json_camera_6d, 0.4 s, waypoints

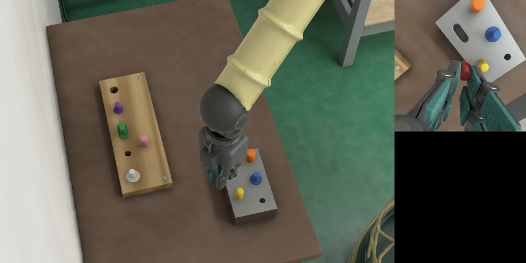R 49 83 1310, 2 53 85, 75 56 -36, 12. Camera 2097, -2 -53 -85
{"arm": {"position": [0.049, 0.083, 1.310], "rotation": [0.665, -0.638, 0.388, 0.746, 0.557, -0.363], "gripper": 0.012}}

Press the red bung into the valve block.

{"arm": {"position": [0.109, 0.110, 1.297], "rotation": [0.592, -0.689, 0.419, 0.806, 0.493, -0.329], "gripper": 0.000}}
